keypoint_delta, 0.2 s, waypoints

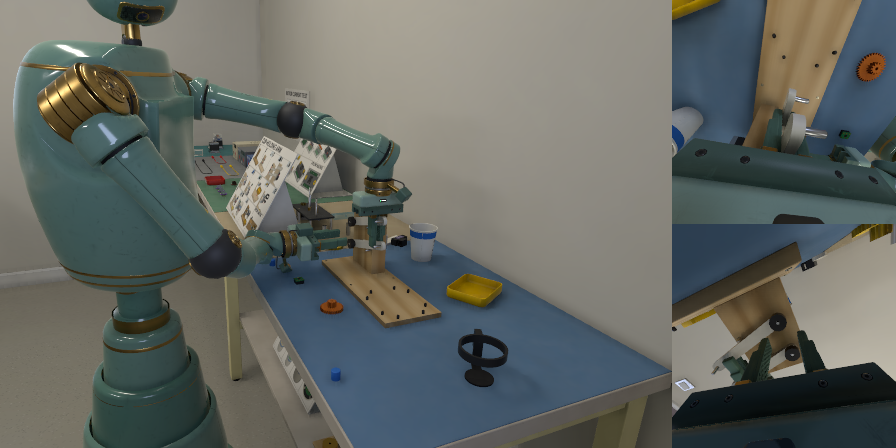R 14 399 1150, 92 0 39, -39 -16 91, 37. L 102 378 1064, 0 100 0, -92 0 -38, 8. Base. Camera 486, 1 30 95, 100 -2 0

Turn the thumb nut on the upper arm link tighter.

R505466501495455510504544489 L499500498505500503497500500 B500500500
